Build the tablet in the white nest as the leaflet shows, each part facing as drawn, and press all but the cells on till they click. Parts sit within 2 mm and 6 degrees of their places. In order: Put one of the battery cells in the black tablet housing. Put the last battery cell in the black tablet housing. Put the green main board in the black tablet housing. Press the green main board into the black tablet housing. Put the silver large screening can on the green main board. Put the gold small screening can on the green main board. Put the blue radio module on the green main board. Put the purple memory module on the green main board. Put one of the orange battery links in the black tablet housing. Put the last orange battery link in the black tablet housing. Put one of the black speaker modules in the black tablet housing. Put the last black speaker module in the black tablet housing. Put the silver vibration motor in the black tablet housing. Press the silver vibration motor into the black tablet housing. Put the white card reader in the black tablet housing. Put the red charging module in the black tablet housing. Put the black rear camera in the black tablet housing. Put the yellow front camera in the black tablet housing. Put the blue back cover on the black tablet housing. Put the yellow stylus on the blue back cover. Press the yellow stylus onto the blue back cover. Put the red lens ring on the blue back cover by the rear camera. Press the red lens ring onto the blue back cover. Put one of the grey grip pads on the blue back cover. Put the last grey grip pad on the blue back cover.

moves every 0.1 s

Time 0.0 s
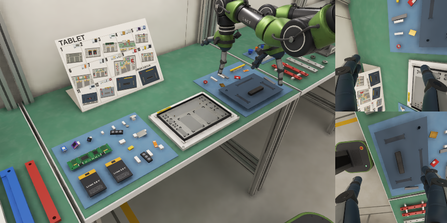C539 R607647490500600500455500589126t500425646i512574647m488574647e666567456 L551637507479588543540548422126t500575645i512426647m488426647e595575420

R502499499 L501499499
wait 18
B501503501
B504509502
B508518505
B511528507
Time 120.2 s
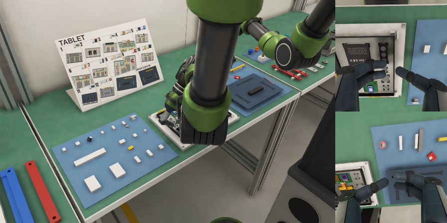C539 R563655509500600500581500559008t500487629i512512631m488512631e601596436 L508670434500600500412500452018t500518629i512482631m488483630e520598357

L445497504500523503500
L445499507500523503500
L445500508500523503500
L445500509500524503500
L446500509501524503500
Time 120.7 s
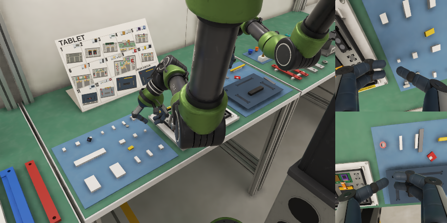C539 R563655508500600500581500559008t500487629i512512631m488512631e601596436 L484670437497600499401497484019t500519629i512482631m488483630e517599356

L449500508501522503500
L454501507501520503500
L462503505501516502500
L471506504501512502500
L483509502501507501500
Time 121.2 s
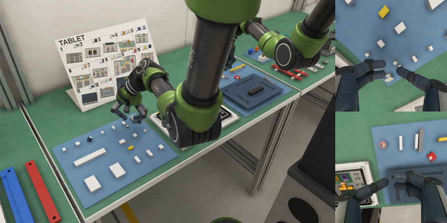C539 R563655508500600500581500559008t500487629i512512631m488512631e601596435 L466671440495600501401495512019t500519629i512482631m488483630e514598358

L492510501
L498508499
hold
hold
hold
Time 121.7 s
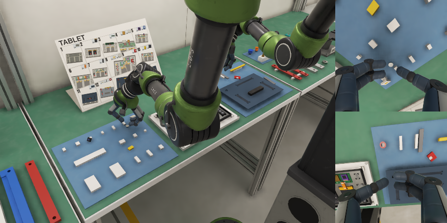C539 R563655508500600500581500559008t500487629i512512631m488512631e601596435 L464674441494600502401494515019t500519629i512482631m488483630e514598359

hold
L500506499499501500500t500496500i500504500m500503500
L500511499t500498499i500502499m500501500
L500515499t500497500i500503500m500503500
L500514499t500499499i500501499m500501500
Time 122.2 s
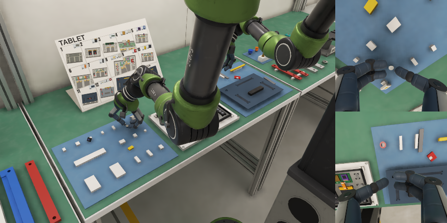C539 R563655508500600500581500559008t500487629i512512631m488512631e601596435 L464678441494600501401494516015t500516629i512484630m488485630e513598360

L499510499t500497499i500503499m500502499
L499507499t500499500i500501500m500501500
Lt500498499i500502499m500502499
L501501499t500496501i500504501m500504501
hold
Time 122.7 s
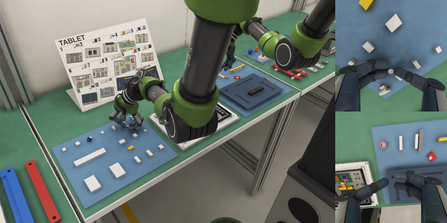C539 R563655508500600500581500559008t500487629i512512631m488512631e601596435 L463680441494600501401494516008t500513629i512488630m488487630e513598361

Li500504501m500504501
Lt500496500i500505500m500505500
Lt500495500i500505500m500505500
Li500505500m500505500
Lt500499499i500500499m500502499
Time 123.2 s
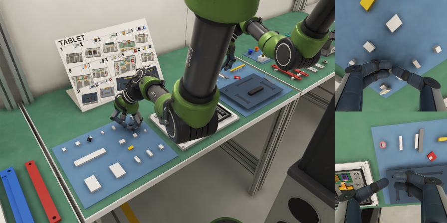C539 R563655508500600500581500559008t500487629i512512631m488512631e601596435 L463680441494600501401494516000t500509631i512494631m488490632e513598361

Lt500497497i500500499m500504497
hold
L500498499t500495497i500502499m500505497
L500493499m500505498
L506485499500502500500
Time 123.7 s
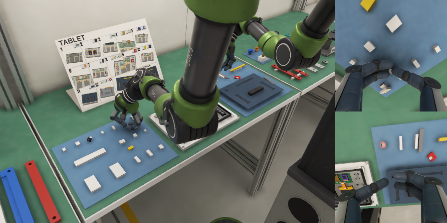C539 R563655508500600500581500559008t500487629i512512631m488512631e601596435 L463679441494600501401494516000t500509629i512495629m488490632e513598360

L516474499500505500500
L530472498500509500500
L543477497500513500500
L552486496500516500500
L555493497500518500500
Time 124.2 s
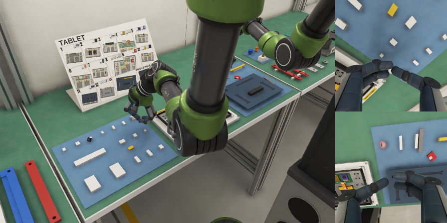C539 R563655508500600500581500559008t500487629i512512631m488512631e601596435 L479670440494600502405493532000t500509629i512495629m488490632e517599352

L556498496500518500500
L556500497500519499500
L554501496500518499500
L550501497500517499500t500497498m500506496
L543503497500514499500
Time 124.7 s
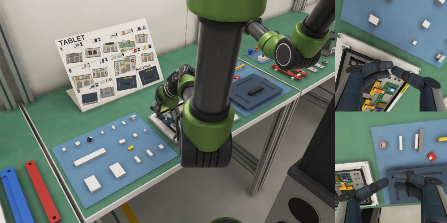C539 R563655508500600500581500559008t500487629i512512631m488512631e601596436 L502670439494600503417493555000t500509629i512495629m488490632e519599343

L534505498500511499500
L523509498500508499500
L512512499
L504510499
L501506499
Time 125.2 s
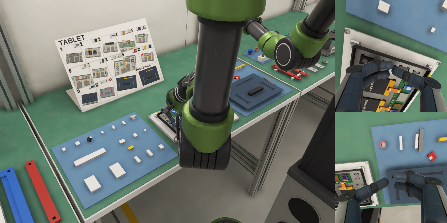C539 R563655508500600500581500559008t500487629i512512631m488512631e601596436 L509674439495600503422494563000t500509629i512495629m488490631e519599342

hold
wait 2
L500500499
hold
L499502499501500500500
L499503499
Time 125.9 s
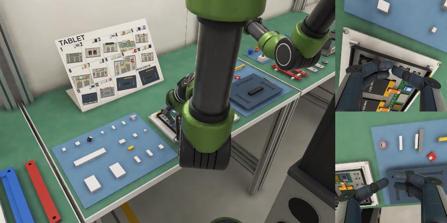C539 R563655508500600500581500559008t500487629i512512631m488512631e601596436 L509675439495600504422494562000t500509629i512495629m488490631e519599342

L499505499
L500506499
L500507499
L500499499
Lt500496498i500498502
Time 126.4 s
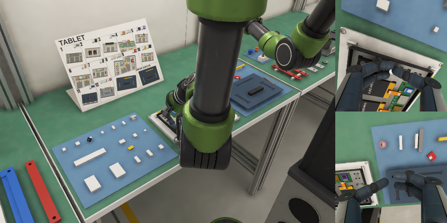C539 R563655508500600500581500559008t500487629i512512631m488512631e601595436 L509676439495600504422494563000t500510630i512496628m488491630e519599343

hold
hold
hold
hold
L500499498i500500501
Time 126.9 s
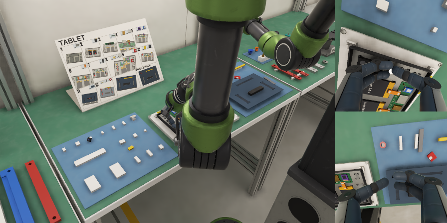C539 R563655508500600500581500559008t500487629i512512631m488512631e601596436 L509675439495600504422494562000t500510630i512495629m488491631e519599342

L500498498t500498499m500502499
L500493498t500501500i500499500m500499500
L501488499t500502500i500498499m500498500
L503487502t500504500i500496499m500496500
L505489504i500494500
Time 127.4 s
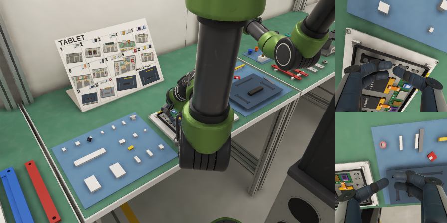C539 R563655508500600500581500559008t500487629i512512631m488512631e601596436 L510672439495600504422494562004t500512630i512493628m488488631e519599341

L506492506t500508500i500489502m500493500
L505494506
hold
L502498501
Li500498500
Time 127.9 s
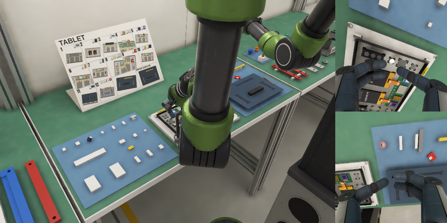C539 R563655509500600500581500559008t500487629i512512631m488512631e601596436 L511670441495600504422494562019t500519630i512483630m488482631e519599343

hold
L500499499
hold
L500500498498500498500t500495500i500505500m500505500
L500502497496500496500
L501504496494500492500t500495500m500505500
L501505494492500490500t500498499i500501500m500501500
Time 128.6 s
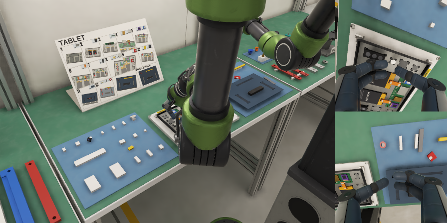C539 R563655508500600500581500559008t500487629i512512631m488512631e601596436 L512671441500600500422499563011t500515630i512486630m488486631e519599345

L501505494491500489500t500496498i500502499m500503499
L501504494492500490500t500499499i500501500m500501500
L501503496495500493500t500497499i500502499m500502499
L501501497t500501501i500501501m500500501
hold
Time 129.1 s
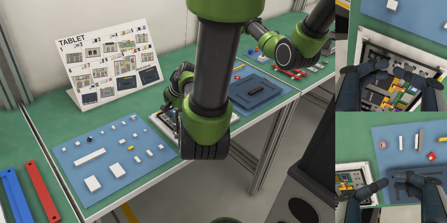C539 R563655509500600500581500559008t500487629i512512631m488512631e601596436 L512673439512599491423515562007t500512628i512488630m488488630e519599348

hold
hold
hold
Lm500500499
L499500499
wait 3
L500500499
L500502499499500500500
L500504499
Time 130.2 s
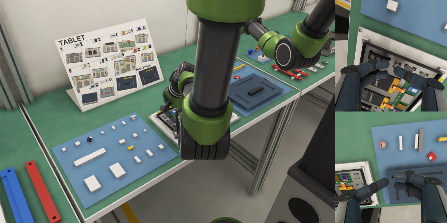C539 R563655508500600500581500559008t500487629i512512631m488512631e601596436 L512673439512599490423516562008t500513629i512488631m488488630e519599348

L500505499
L500506499
L501506499
L501507499
L500506499
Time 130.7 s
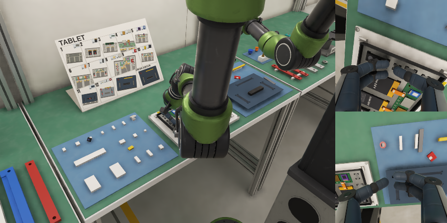C539 R563655508500600500581500559008t500487629i512512631m488512631e601596436 L512675439512599490423516562007t500512628i512488631m488488630e519599349

L500506498
L500499498
Lt500503503
Lt500503503
Lt500503503
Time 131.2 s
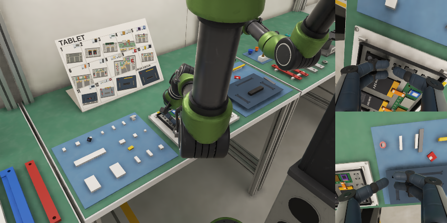C539 R563655509500600500581500559008t500487629i512512631m488512631e601596436 L512675439512599490423516562007t500512629i512488631m488488630e519599349

Lt500503503
hold
L500502498
L501504498
L501507498t500503503
L501509497t500504503
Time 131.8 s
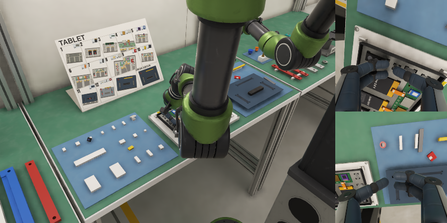C539 R563655508500600500581500559008t500487629i512512631m488512631e601595436 L512675439512599490423516562006t500511629i512488631m488488630e519599349

L501510497
L502509496500500499500t500506504
L501499498500500500500t500507505
hold
Lt500507505
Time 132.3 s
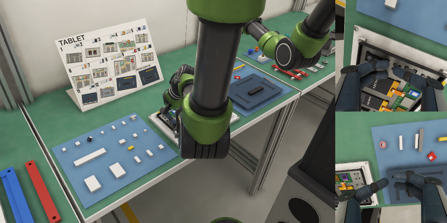C539 R563655508500600500581500559008t500487629i512512631m488512631e601596436 L512675439512599491423515562007t500512629i512488631m488488630e519599349

Lt500507505
hold
hold
L500496498499500499500
L499491499499499499500
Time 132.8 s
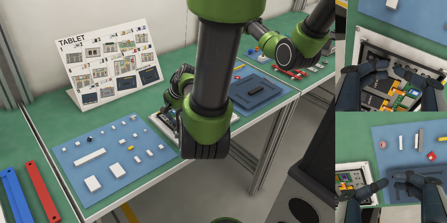C539 R563655508500600500581500559008t500487629i512512631m488512631e601596436 L512674439512599490423516562010t500515632i512488631m488488630e519599349

L498488500500493500500
L498487500501486502500t500504499i500496500m500496500
L499488500502476504500t500502497i500494500m500494501
L499491500502469505500t500501496m500495500
L499493502502464506500t500499497
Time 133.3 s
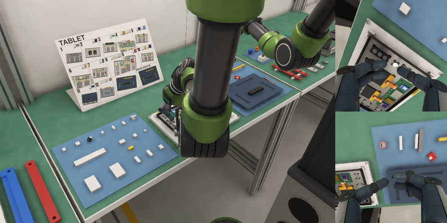C539 R563655508500600500581500559008t500487629i512512631m488512631e601596436 L511670439510599495408511537020t500520630i512483631m488483631e519599349

L498495502501462506500
L498496503500462507500m500499500
L498497502500462507500
L499497503499462507500
L499497502499462506500
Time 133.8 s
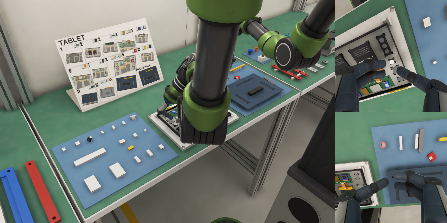C539 R563655509500600500581500559008t500487629i512512631m488512631e601596436 L510669441502600500402502481020t500519629i512482631m488482630e520598358

L499497502498465506500
L499498502497468505500
L499500505497474504500
L499503507498480503500
L499506502499488502500
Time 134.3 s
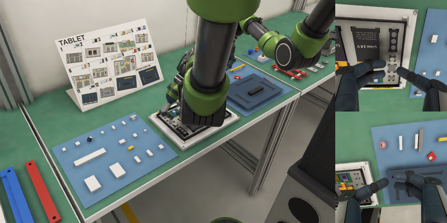C539 R563655509500600500581500559008t500487629i512512631m488512631e601596435 L510669443496600496418494443020t500519629i512482631m488482630e521596370

L499507496
L499505493
hold
hold
hold
hold
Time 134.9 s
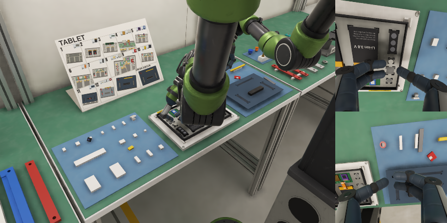C539 R563655508500600500581500559008t500487629i512512631m488512631e601596435 L510671442495600496419494441020t500519629i512482631m488482630e521596371

L499503500t500496500i500504499m500504500
L499506501501500500500t500498499i500502499m500501499
L499509500t500497500i500503500m500503500
L499510499i500501500m500501500
L499510498t500497499i500502499m500502499
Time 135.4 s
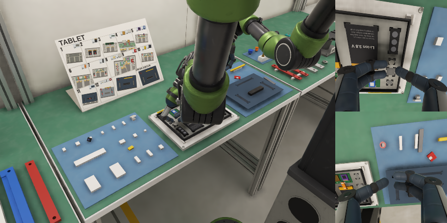C539 R563655508500600500581500559008t500487629i512512631m488512631e601596435 L509673442495600496419494441014t500516629i512485631m488485630e521595372

L499509498t500499500i500501500m500501500
L499507498t500498499i500502499m500502499
L499505498t500500501i500500501m500500501
L500503499t500498499i500502499m500501499
Lt500496501i500504501m500504501
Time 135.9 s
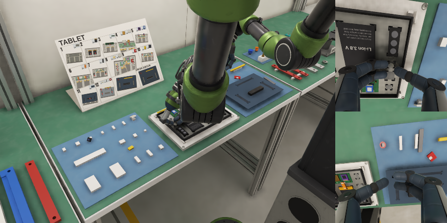C539 R563655508500600500581500559008t500487629i512512631m488512631e601596435 L509676442495600496420494441011t500514629i512486630m488486630e521595372

hold
Lt500497501i500504501m500504501
Lt500501500i500505500m500504500
Li500505500m500505500
Lt500501500i500501500
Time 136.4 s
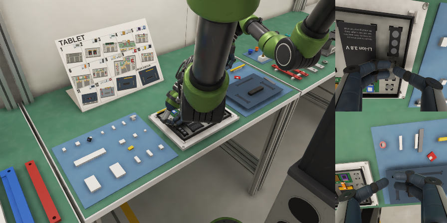C539 R563655508500600500581500559008t500487629i512512631m488512631e601596435 L509676442496600496419494441004t500512629i512491631m488491630e521595372

Lm500505500
Lt500498499i500502499m500500499
Lt500496498i500503498m500500499
hold
Lt500496498
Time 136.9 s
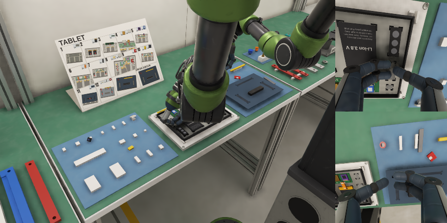C539 R563655508500600500581500559008t500487629i512512631m488512631e601596436 L509676442495600496419494441002t500512629i512491631m488494629e521595372

Li500504499
L500498499
L500494499
L498489495
L492484486i500504498
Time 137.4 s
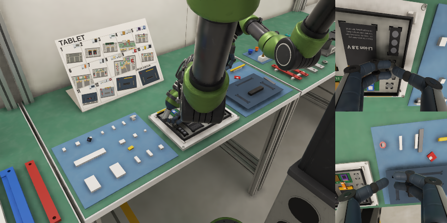C539 R563655509500600500581500559008t500487629i512512631m488512631e601596435 L509675442495600496419494441001t500511629i512491631m488494629e521595372

L485483473
L477486461
L473492454
L472497453500499500500
L476503458
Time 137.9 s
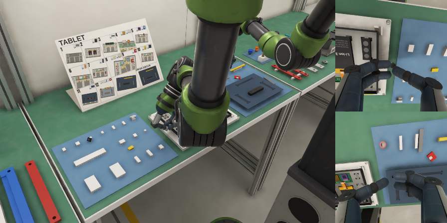C539 R563655508500600500581500559008t500487629i512512631m488512631e601596435 L500670427496600497420495441001t500511629i512491631m488494629e519599355

L481508466
L487513476
L493517487
L497516494
L499511498
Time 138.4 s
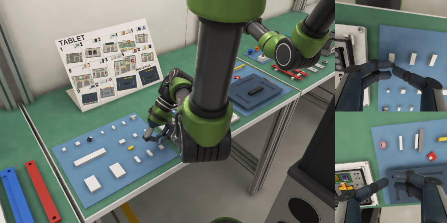C539 R563655508500600500581500559008t500487629i512512631m488512631e601596436 L495676418496600496420494440001t500511629i512491631m488494629e519599347

hold
hold
hold
L501501499
L501503499500501501500
L501503500
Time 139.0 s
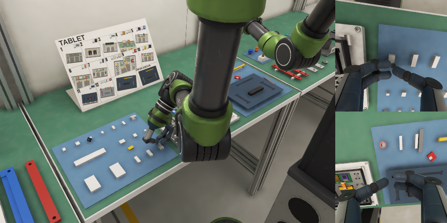C539 R563655508500600500581500559008t500487629i512512631m488512631e601596436 L495677418495600496420494441001t500511629i512491631m488494629e519599347

L500503500t500498499
Lt500499500i500501499
Lt500501500i500499500m500499500
Lt500502500i500497500m500497500
Lt500504500i500496500m500496500
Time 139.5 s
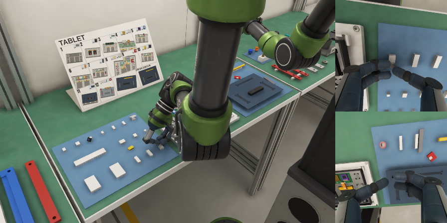C539 R563655508500600500581500559008t500487629i512512631m488512631e601596436 L494678418495600496419494441002t500511629i512491631m488493629e519599348

Lt500506500i500493500m500492501
Lm500493501
Lm500494501
hold
Li500500499
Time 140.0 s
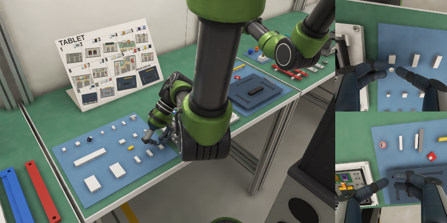C539 R563655508500600500581500559008t500487629i512512631m488512631e601596436 L495678418495600496419494441016t500517629i512484631m488485631e519599348

hold
hold
L501494499t500500501
L501488499
L499485502
L497486505t500502500i500498500m500498500
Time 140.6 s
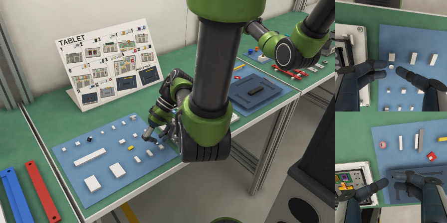C539 R563655508500600500581500559008t500487629i512512631m488512631e601596436 L494675418495600496419494441016t500517630i512484630m488484631e519599347

L495489506
L495493506i500498500m500498500
L496499503
L498504501
hold
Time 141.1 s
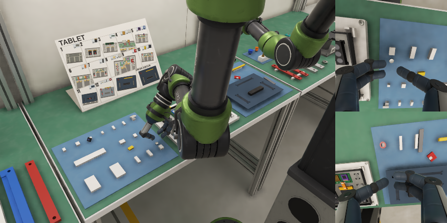C539 R563655509500600500581500559008t500487629i512512631m488512631e601596436 L493673421495600496419494441020t500519630i512482630m488482631e519599349

hold
hold
hold
L499503500501500499500t500499500m500501500
L498507500501499499500t500497498i500502499m500502499
L498511500t500499500i500501500m500501500
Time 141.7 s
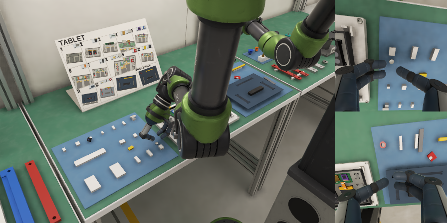C539 R563655508500600500581500559008t500487629i512512631m488512631e601596436 L492675421496600497420495441018t500518629i512483630m488483630e519599349

L499512499t500497498i500502499m500502499
L499512499t500497499i500502499m500502499
L500510499t500500501i500500501m500501500
L500508499t500499500i500501500m500501500
L501505499t500499501i500502501m500502501
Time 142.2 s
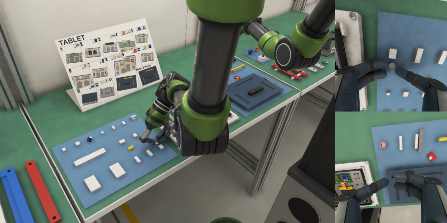C539 R563655508500600500581500559008t500487629i512512631m488512631e601596436 L492680421496600497420495440015t500516629i512484630m488485630e518599351

L500503499t500496501i500505501m500504501
Lt500496501m500504501
Lt500496500i500505500m500505500
Lt500495500i500506500m500505500
Lt500495500i500506500m500505500
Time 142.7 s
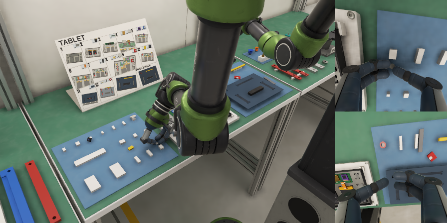C539 R563655508500600500581500559008t500487629i512512631m488512631e601596436 L492680421496600497420495440003t500511630i512490631m488491631e518599351

Lt500499500i500501500m500505500
Lt500499499i500502498m500501499
Lt500497497i500504497m500501498
L500498499
L500493499t500496498m500501499
